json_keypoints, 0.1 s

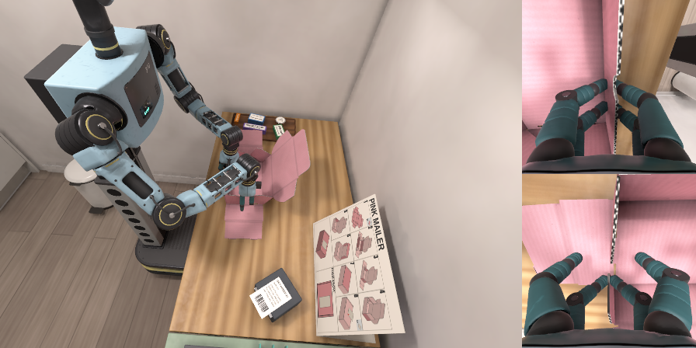R 444 -92 54, 0 0 -100, -7 100 0, 70, tips 19 -43 131, 19 43 131, -19 7 130, -19 -7 130. L 341 65 37, -11 -1 -99, -99 -6 11, 0, tips 19 5 130, 19 -8 130, -19 -7 130, -19 6 130. Base. Camera 481 -644 950, 1 61 -79, 100 6 6
{"right": {"points": [443.8, -91.8, 174.4, 446.8, -137.2, 54.6, 440.9, -47.6, 54.1], "thumb": [18.9, -43.2, 131.0], "index": [18.6, 42.8, 131.3], "middle": [-18.6, 7.2, 130.2], "ring": [-18.6, -7.1, 130.1]}, "left": {"points": [353.5, 65.5, 155.9, 330.8, 64.2, 37.6, 350.7, 65.4, 35.5], "thumb": [18.8, 5.1, 130.3], "index": [18.6, -7.7, 130.1], "middle": [-18.6, -7.1, 130.0], "ring": [-18.6, 5.8, 130.3]}, "base": [0.0, 0.0, 0.000]}

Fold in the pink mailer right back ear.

{"right": {"points": [427.5, -84.8, 153.7, 430.0, -130.3, 33.9, 424.0, -40.3, 33.5], "thumb": [18.9, -43.4, 131.0], "index": [18.6, 42.6, 131.3], "middle": [-18.6, -3.8, 125.0], "ring": [-18.6, 3.8, 124.8]}, "left": {"points": [354.3, 65.3, 155.4, 331.5, 64.1, 37.1, 351.3, 65.3, 35.0], "thumb": [18.7, -15.6, 118.1], "index": [18.6, 20.3, 113.1], "middle": [-18.6, 18.3, 114.8], "ring": [-18.6, -23.9, 108.5]}, "base": [-0.1, -0.1, 0.000]}
